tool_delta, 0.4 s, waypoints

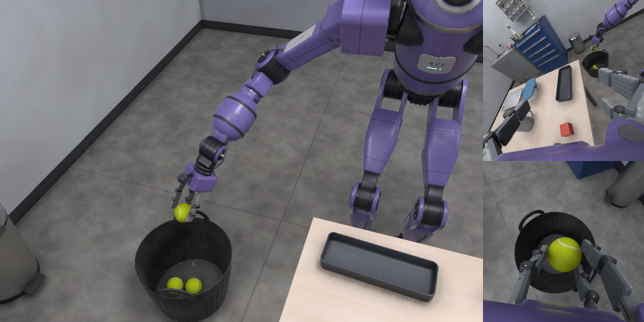R -248 1111 978, -44 86 -26, -51 1 86, 60. L 503 586 569, -87 49 2, 21 35 91, 128. Camera 1563, -3 67 74, 100 5 0

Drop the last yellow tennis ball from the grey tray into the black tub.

R485547544496501505526 L500500501500500500500
